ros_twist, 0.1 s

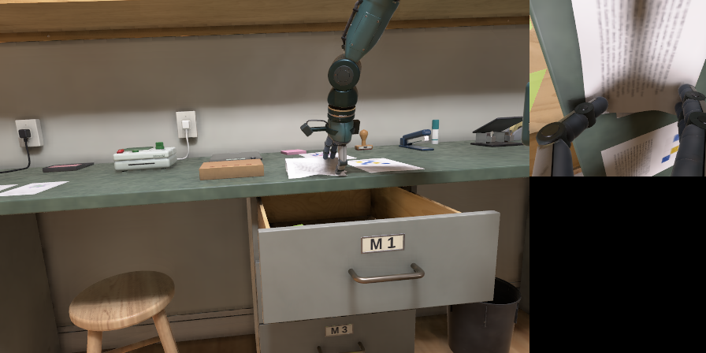R 550 296 204, 36 -1 -93, 93 1 36, 65, tips 0 -16 121, 10 63 123, -10 63 123. Camera -228 532 336, 98 -8 -18, -9 -99 -5

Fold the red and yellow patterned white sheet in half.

twist: {linear: {x: 0.011, y: -0.002, z: -0.011}, angular: {x: -0.04, y: 0.31, z: 0.00}}
gripper: {position: 0.069}
thumb: {thumb_x: 0.000, thumb_y: 0.000, thumb_z: 0.000}
index: {index_x: 0.000, index_y: 0.000, index_z: 0.000}
middle: {middle_x: 0.000, middle_y: 0.000, middle_z: 0.000}
